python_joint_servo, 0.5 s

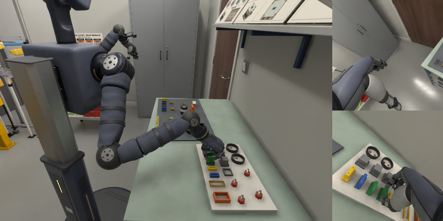R joints -42 12 68 122 30 -73 24, 123 -624 55, 0 -1 -100, 38 -93 1, 13, tips 15 26 124, 16 64 125, 7 45 63, -10 42 56, -22 42 51. L joints 72 11 -39 91 30 -111 41, 615 72 340, 0 0 -100, -100 0 0, 96, tips 15 12 123, 21 -106 124, 4 -106 125, -13 -107 122, -28 -104 102. Torso joints 790. Base. Camera -479 -664 572, 82 35 -45, 39 -92 0
right.servo_j([-0.734, 0.218, 1.193, 2.123, 0.528, -1.270, 0.424])
right.gripper.move(0.013)
right.move_thumb(0.015, 0.026, 0.124)
right.move_index(0.016, 0.064, 0.125)
right.move_middle(0.007, 0.045, 0.063)
right.move_ring(-0.010, 0.042, 0.056)
right.move_little(-0.022, 0.042, 0.051)
left.servo_j([1.251, 0.183, -0.678, 1.580, 0.532, -1.936, 0.723])
left.gripper.move(0.096)
left.move_thumb(0.015, 0.012, 0.123)
left.move_index(0.021, -0.106, 0.124)
left.move_middle(0.004, -0.106, 0.125)
left.move_ring(-0.013, -0.107, 0.122)
left.move_little(-0.028, -0.104, 0.102)
torso.move(0.790)
base.move(0.000, 0.000, 0.000)

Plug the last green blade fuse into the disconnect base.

right.servo_j([-0.732, 0.219, 1.189, 2.115, 0.528, -1.268, 0.422])
right.gripper.move(0.000)
right.move_thumb(0.019, 0.060, 0.110)
right.move_index(0.021, 0.031, 0.109)
right.move_ring(-0.011, 0.043, 0.056)
right.move_little(-0.021, 0.041, 0.051)
left.servo_j([1.253, 0.181, -0.679, 1.577, 0.531, -1.936, 0.723])
